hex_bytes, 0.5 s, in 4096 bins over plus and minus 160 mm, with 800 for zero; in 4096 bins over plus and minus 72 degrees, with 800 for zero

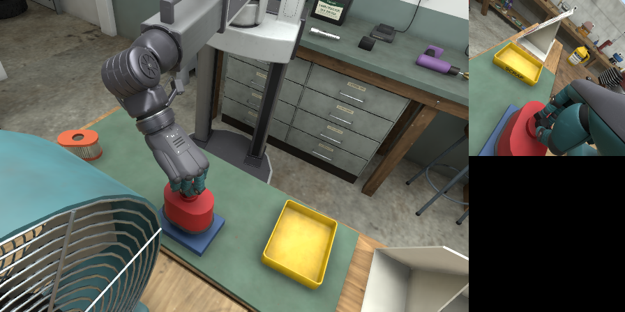R -32 453 352, 0 100 -1, 80 0 -60, 9, tips 15 36 122, 23 61 123, 6 58 123, -8 29 64, -17 31 57. Camera 610, 9 71 70, 99 -13 0

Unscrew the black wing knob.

7FC8047FF7FD805663FFF800800800800800800800800800800800800800800800
